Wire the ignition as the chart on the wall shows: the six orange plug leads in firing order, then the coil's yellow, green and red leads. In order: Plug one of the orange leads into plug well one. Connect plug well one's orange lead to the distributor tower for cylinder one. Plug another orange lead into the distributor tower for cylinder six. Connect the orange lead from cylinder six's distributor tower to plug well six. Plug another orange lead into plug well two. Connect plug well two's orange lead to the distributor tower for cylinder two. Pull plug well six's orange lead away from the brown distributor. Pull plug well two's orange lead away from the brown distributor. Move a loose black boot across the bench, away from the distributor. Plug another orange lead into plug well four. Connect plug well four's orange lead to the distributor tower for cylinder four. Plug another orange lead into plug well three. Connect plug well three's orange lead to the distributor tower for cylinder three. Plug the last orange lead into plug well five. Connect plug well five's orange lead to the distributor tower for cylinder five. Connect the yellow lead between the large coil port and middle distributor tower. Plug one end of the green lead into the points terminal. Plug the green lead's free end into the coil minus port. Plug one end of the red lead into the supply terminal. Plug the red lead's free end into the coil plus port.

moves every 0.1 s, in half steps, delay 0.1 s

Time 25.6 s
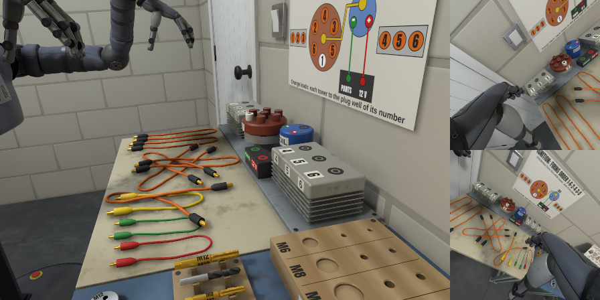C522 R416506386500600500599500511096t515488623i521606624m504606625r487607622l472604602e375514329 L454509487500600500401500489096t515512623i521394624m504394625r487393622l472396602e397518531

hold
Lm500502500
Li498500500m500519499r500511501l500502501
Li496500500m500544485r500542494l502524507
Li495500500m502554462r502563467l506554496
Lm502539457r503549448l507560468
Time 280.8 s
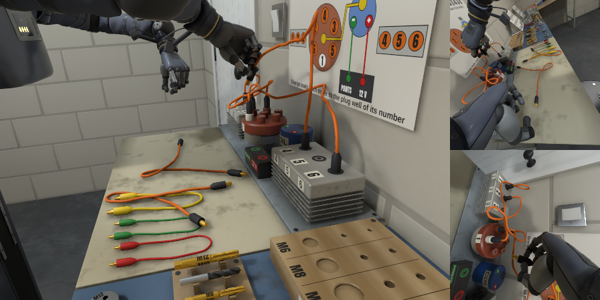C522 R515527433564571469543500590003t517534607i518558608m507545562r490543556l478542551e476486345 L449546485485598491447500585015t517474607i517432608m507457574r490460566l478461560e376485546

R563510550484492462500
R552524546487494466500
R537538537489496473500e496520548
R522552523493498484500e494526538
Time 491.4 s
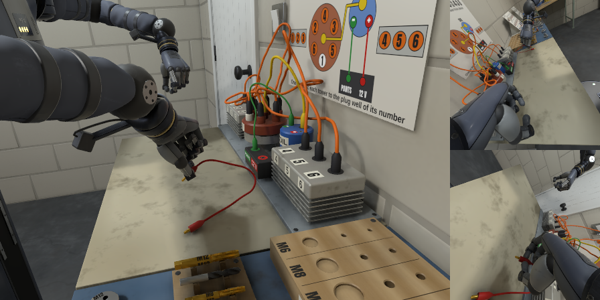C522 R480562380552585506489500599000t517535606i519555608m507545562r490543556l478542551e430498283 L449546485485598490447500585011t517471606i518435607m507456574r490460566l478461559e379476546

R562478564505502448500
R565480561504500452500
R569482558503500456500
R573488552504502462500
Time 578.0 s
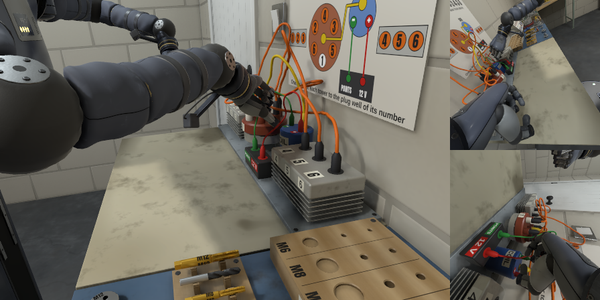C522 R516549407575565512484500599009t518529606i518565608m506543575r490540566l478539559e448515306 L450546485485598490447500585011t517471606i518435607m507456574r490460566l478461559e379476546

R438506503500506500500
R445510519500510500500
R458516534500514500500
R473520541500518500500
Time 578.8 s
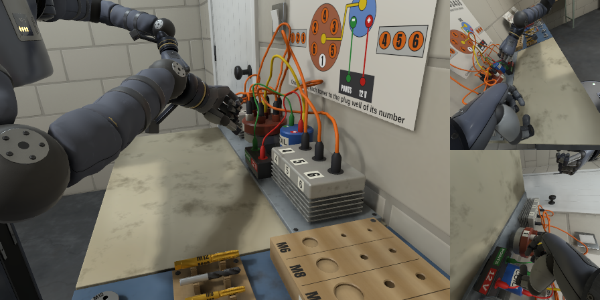C522 R503557416576565499501500600010t518529606i518565608m506543575r490540566l478539559e441532317 L449546485485598490447500585011t517471606i518435607m507456574r490460566l478461559e379476546

R530536502
R526528502
R523522499
R516518499
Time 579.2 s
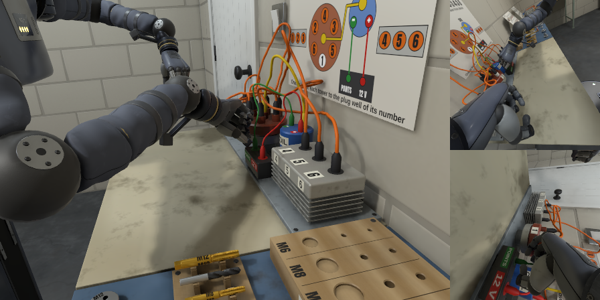C522 R508564416576565498502500600010t518529606i518565608m506543575r490540566l478539559e442533320 L449546485485598490447500585011t517471606i518435607m507456574r490460566l478461559e379476546

R510512500
hold
hold
hold
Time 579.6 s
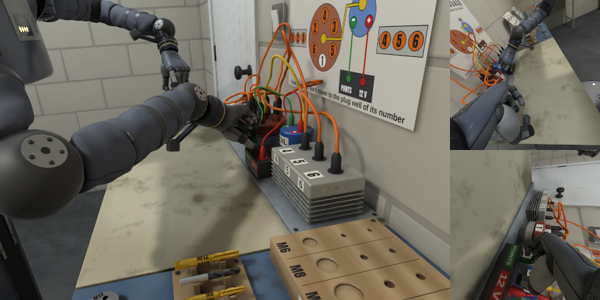C522 R511566416576565499502500600010t518529606i518565608m506543575r490541566l478539559e442533320 L449546485485598490447500585011t517471606i518435607m507456574r490460566l478461559e379476546

Rt500505500i500495500
hold
Ri501494500
Ri501494499
Rt500501500i501494499
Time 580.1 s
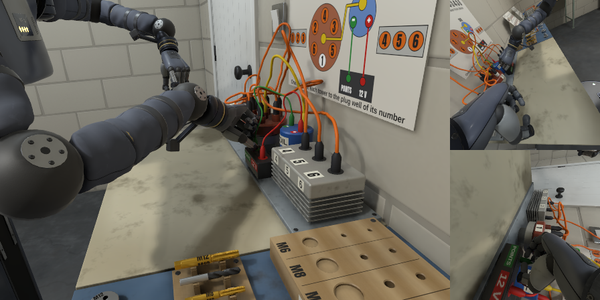C522 R511566416576565499502500600002t518534606i518559608m506543574r490541566l478539559e442533320 L449546485485598490447500585011t517471606i518435607m507456574r490460566l478461559e379476546

Rt500502500i500499499
Rt500503500
Rt500502499i500495498m500501499
Rt501510493i502487493m500500497r500500497l501500498
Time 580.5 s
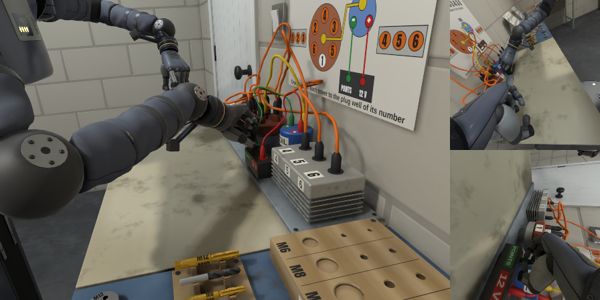C522 R511566416576565499502500600000t518536606i518558608m506543574r490540566l478539559e442533320 L449546485485598490447500585011t517471606i518435607m507456574r490460566l478461559e379476546

Rt503518487i505480486m500500497
R500500498t503522485i504477483m500500497r500500497l501500497
Rm500500497r500500497
Rt503518489i504480487m500500497r500500497l500500498
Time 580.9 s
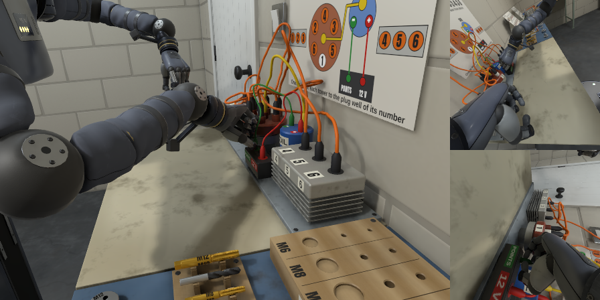C522 R511567416576565499502500600000t517536606i519557609m506543571r490540563l479539556e442533320 L449546485485598490447500585011t517471606i518435607m507456574r490460566l478461559e379476546

Rt502515491i503483490m500500497r500500497l500500498
Rt503517489i504482488m500500497r500500497l500501498
Rt503519488i505480486m500500497l500501498
Rt503521486i505478484m500500497r500501497l500501498
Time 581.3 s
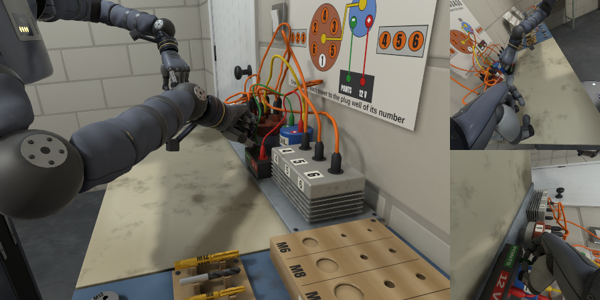C522 R511566416576565499502500600000t517536607i518557609m506543566r490540559l479540553e442533320 L449546485485598490447500585011t517471606i518435607m507456574r490460566l478461559e379476546

Ri505479485m500500497l500501498
R502496498t503522485i505477483m500501498l500501498
R502494498t504523484i506476482r500501499
R500490498m500501499
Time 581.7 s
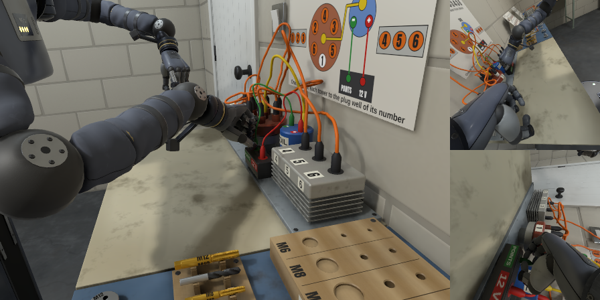C522 R511566416576565499502500600000t517536607i518557609m506544563r490541557l478541551e442533320 L449546485485598490447500585011t517471606i518435607m507456574r490460566l478461559e379476546

R500488498t504524483i506476481r499501499
R498486498r499501499
R498486498
R500484498
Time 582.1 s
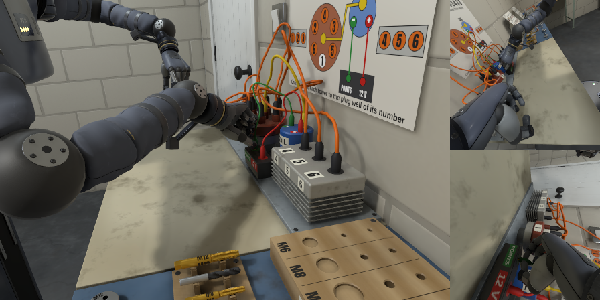C522 R511565416576565499502500600000t518536607i518557610m506545563r490542556l478542551e443533320 L450546485485598490447500585011t517471606i518435607m507456574r490460566l478461559e379476546

R500484498
R500488498i506475480r500501500
R500490500t502520487i505479485r500501499
Rt501516490i504482488m500501498l500501499
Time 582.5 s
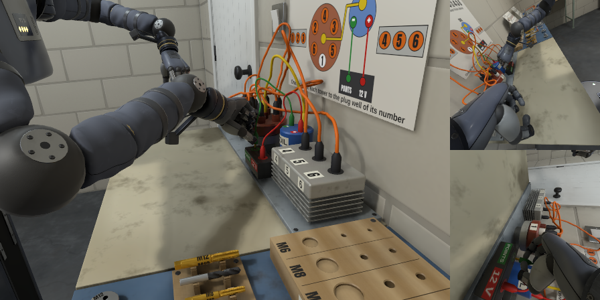C522 R511562416576565499502500600000t518536607i518556610m506545563r490543556l478542551e443532320 L450546485485598490447500585011t517471606i518435607m507456574r490460566l478461559e379476546

Rt501513493i503486491m500501499
hold
Rm500500501
hold
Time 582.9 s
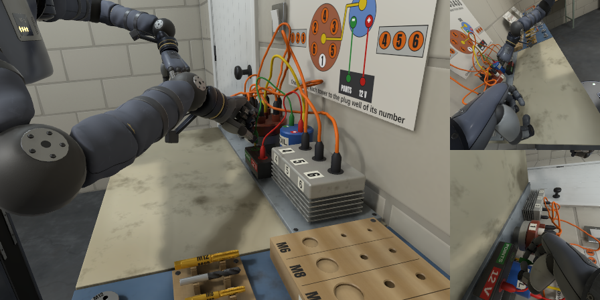C522 R511562416576565499502500600000t518536607i518556610m506546561r490543555l478543550e444532320 L449546485485598490447500585011t517471606i518435607m507456574r490460566l478461559e379476546

R500506502
R499508504
R497508503
R498506502
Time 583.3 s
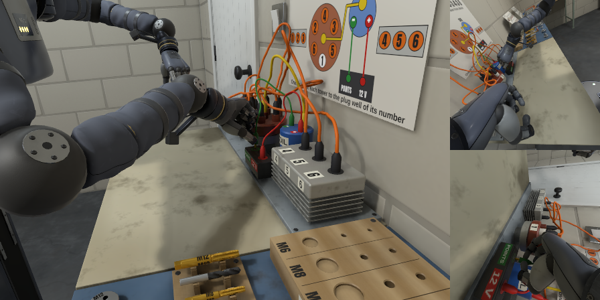C522 R511563416576565499502500600000t518536607i518556610m506546562r490543555l478543550e443532320 L449546485485598490447500585011t517471606i518435607m507456574r490460566l478461559e379476546

R500506500
R500506500
R498506500
R498506500
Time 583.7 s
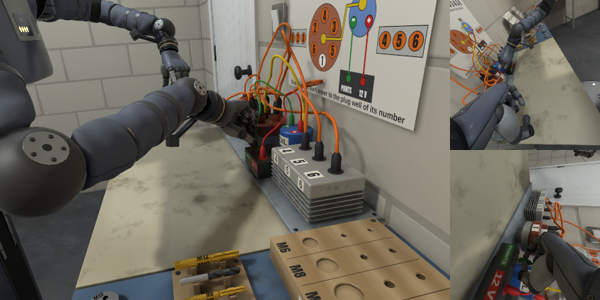C522 R511564417576565499502500600000t518536607i518556610m506546562r490543555l478543550e443533320 L449546485485598490447500585011t517471606i518435607m507456574r490460566l478461559e379476546

R498506498
R498506498t502513492i503485490r500500501l501499501
R498506498t502516490i504483488
R500506498t502518489i504481487
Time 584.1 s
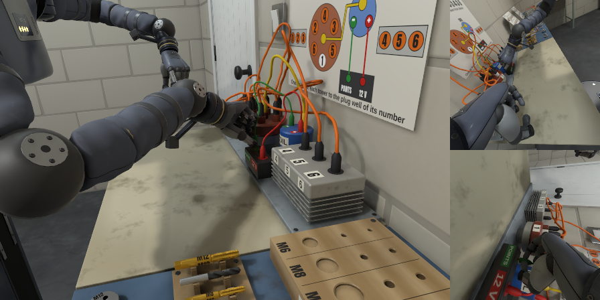C522 R510565416576565499502500600000t518536607i518556610m506546562r490543556l478542551e442533320 L449546485485598490447500585011t517471606i518435607m507456574r490460566l478461559e379476546

Rt503520487i505479485
Rt503522485i505477482
Rt503524483i506475480
hold
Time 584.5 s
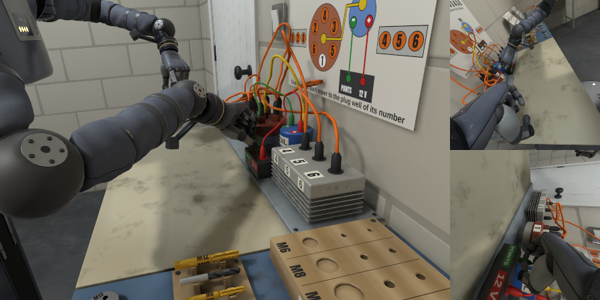C522 R511565417576565499502500600000t518536607i518556610m506546562r490543556l478542551e442533320 L449546485485598490447500585011t517471606i518435607m507456574r490460566l478461559e379476546

hold
R500508500
R500510500
R498510498
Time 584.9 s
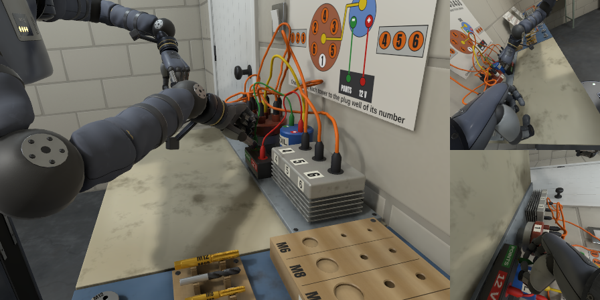C522 R511565417576565499502500600000t517536607i518557610m506546562r490543556l478542551e442533320 L449546485485598490447500585011t517471606i518435607m507456574r490460566l478461559e379476546

R499510496
R501512494
R504512493
R503512495
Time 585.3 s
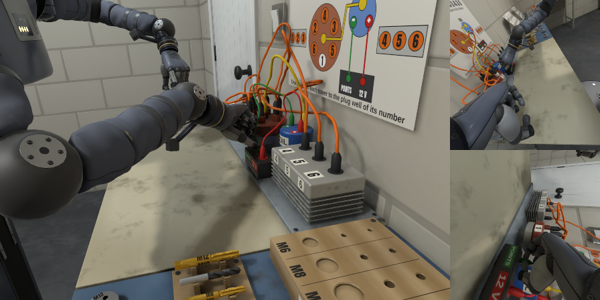C522 R511566416576565499502499600000t517536607i518557610m506546562r490543556l478542551e442533320 L449546485485598490447500585011t517471606i518435607m507456574r490460566l478461559e379476546

R505512497498500500500
hold
R502512498
R501512496
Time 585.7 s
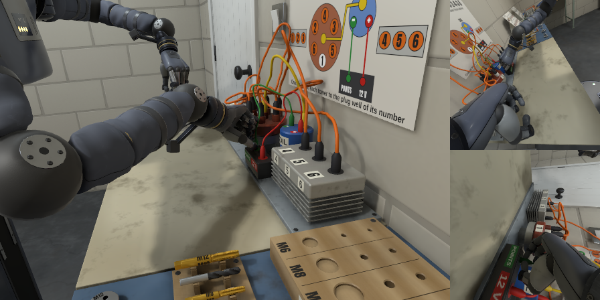C522 R511567416577564499501500600000t517536607i518557610m506546562r490543556l478542551e442534321 L449546485485598490447500585011t517471606i518435607m507456574r490460566l478461559e379476546

R499514496
hold
R501512494
hold
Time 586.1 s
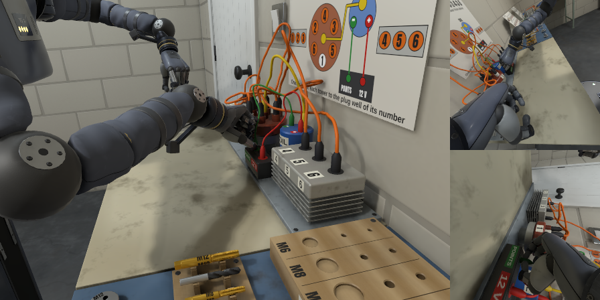C522 R511567416577564499501499600000t517536607i518557610m506546562r490543556l478542551e442534320 L449546485485598490447500585011t517471606i518435607m507456574r490460566l478461559e379476546

hold
R499502496
R497494495
hold
R497494497
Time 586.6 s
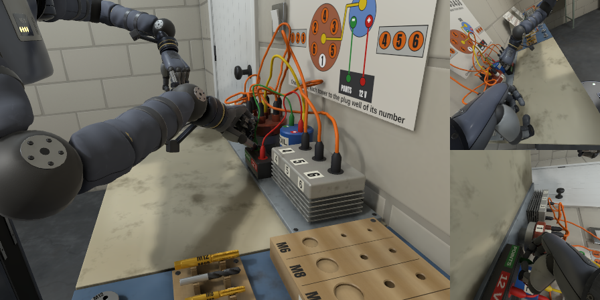C522 R510567416576565499502500600000t517537607i518557611m506546562r490543556l478542551e442533320 L450546485485598490447500585011t517471606i518435607m507456574r490460566l478461559e379476546

Rt504524482i506474479
hold
Ri506475480
R499496496t503517489i504481485m500499503r500499502l500499501
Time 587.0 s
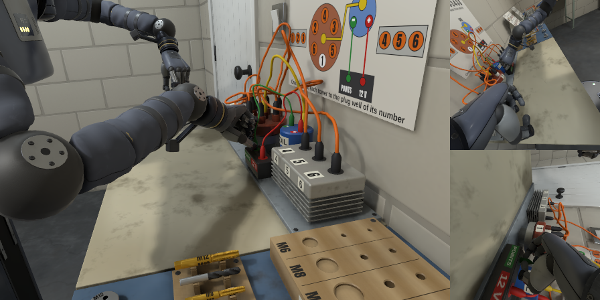C522 R510567416576565499502500600000t517537607i518557611m506546562r490543556l478542551e442534320 L450546485485598490447500585011t517471606i518435607m507456574r490460566l478461559e379476546

R501500496t501505495i501496493m500498507r500496504l501498505
Rt500494499i499507497m500497509r500498508
R498496498t500491500i499508497m500499505r500499507l500499503
R488484498t500490502i499508500m500500503r500500505l500500502
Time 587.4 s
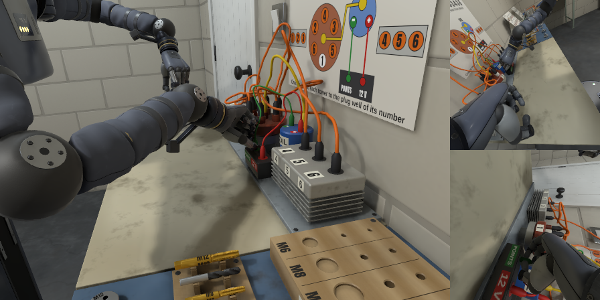C522 R510567416576565499502500600002t517535606i518561607m506543570r490540562l479540555e442533320 L449546485485598490447500585011t517471606i518435607m507456574r490460566l478461559e379476546

R478472499t500496500i499503500m500500502l500500502
R468462497m500501503
R460454494i500499500l500500502
R452448486
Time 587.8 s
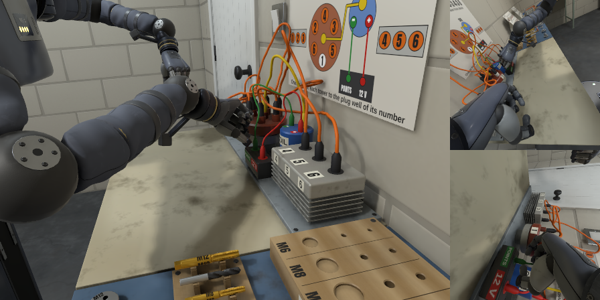C522 R505560415576565499502500600011t517528606i517566607m506543573r490540566l478539558e441532317 L450546485485598490447500585011t517471606i518435607m507456574r490460566l478461559e379476546

R449448481m500500501
R468466487l501500501
R491488496
hold
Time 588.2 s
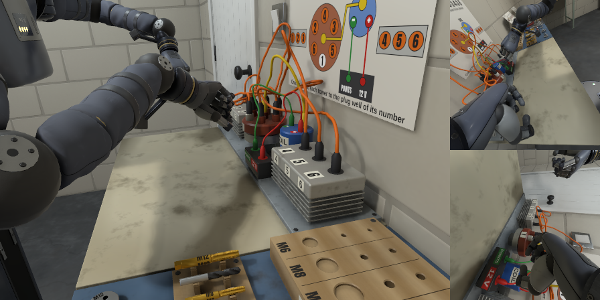C522 R497551412576565499502500600011t517528606i517566608m506543574r490540566l479539559e440531314 L449546485485598490447500585011t517471606i518435607m507456574r490460566l478461559e379476546

hold
R500500500
hold
R505504487500498500500
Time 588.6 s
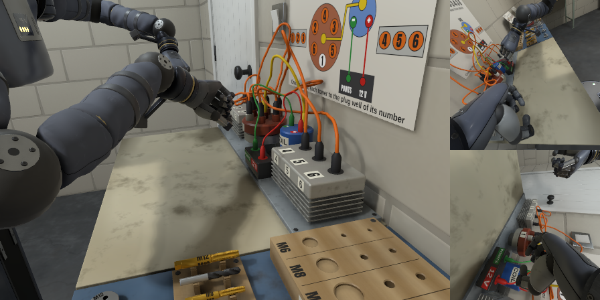C522 R497552413576565499502500600011t517528606i517566608m506543574r490540566l479539559e440531314 L449546485485598490447500585011t517471606i518435607m507456574r490460566l478461559e379476546

R520510463500496500500
R531520451500494500500
R537528459500494500500
R538534473500496500500
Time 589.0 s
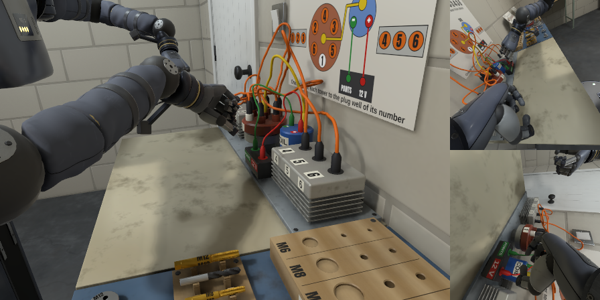C522 R502555405576565501498500600011t517528606i517566608m506543574r490540566l479539559e439526306 L449546485485598490447500585011t517471606i518435607m507456574r490460566l478461559e379476546

R537536488500498500500
R534536495500498500500
R529532500
R525528499
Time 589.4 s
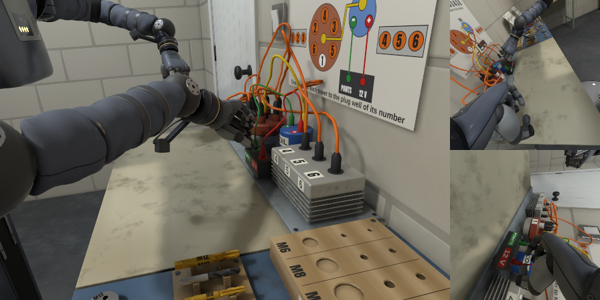C522 R509561403576565502497500600011t517528606i517566608m506543574r490540566l479539559e440525306 L449546485485598490447500585011t517471606i518435607m507456574r490460566l478461559e379476546

R520522500
R514516501
hold
hold
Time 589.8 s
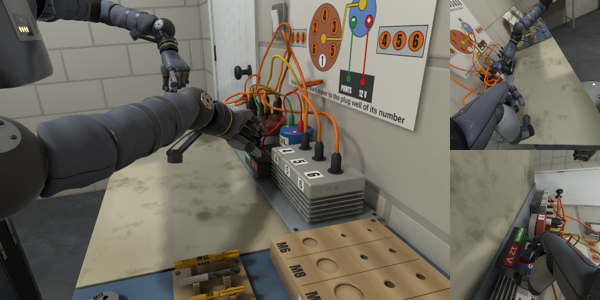C522 R513567403576565502497500600011t517528606i517566608m506543574r490540566l479539559e441526308 L449546485485598490447500585011t517471606i518435607m507456574r490460566l478461559e379476546

hold
R500500498
Rt500505500i500495500
hold
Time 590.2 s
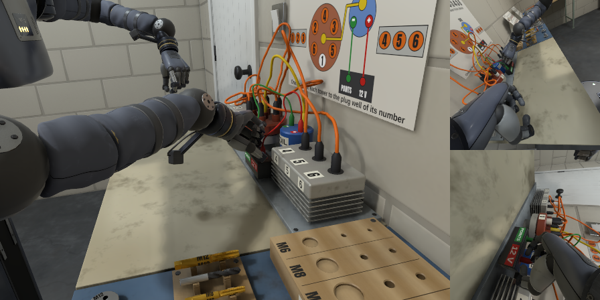C522 R513567403576565503497500600010t517529606i518564608m506543574r490540566l479539559e441526308 L449546485485598490447500585011t517471606i518435607m507456574r490460566l478461559e379476546

Ri500495500
Ri500495500
Rt500501500i500495500
Rt500502501i500500499
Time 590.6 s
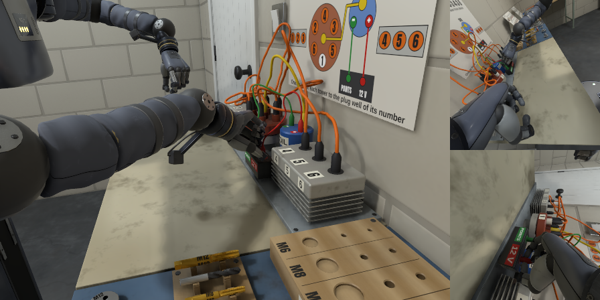C522 R513567403576565502496500600003t517534606i518559608m506543574r490540566l479539559e441526308 L449546485485598490447500585011t517471606i518435607m507456574r490460566l478461559e379476546

Rt500503500i500501499
Rt500503500i500501500
Rt500503500
Rt500503500
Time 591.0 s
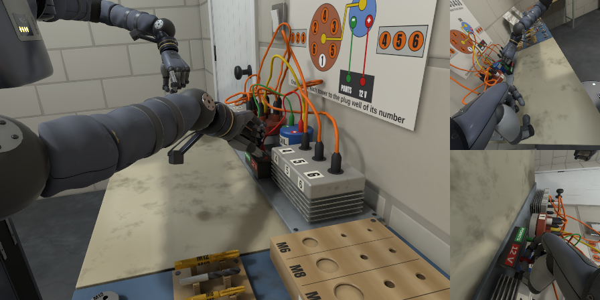C522 R514567403576565502497500600000t517536607i518560608m506544574r490540566l479539559e441526308 L449546485485598490447500585011t517471606i518435607m507456574r490460566l478461559e379476546

Rt501502498i501496498
Rt501509494i502489494m500500497r500500498l500500498
Rt502511493i503487493r500500497
Rt501510494i502489494m500500497r500500497l501500497
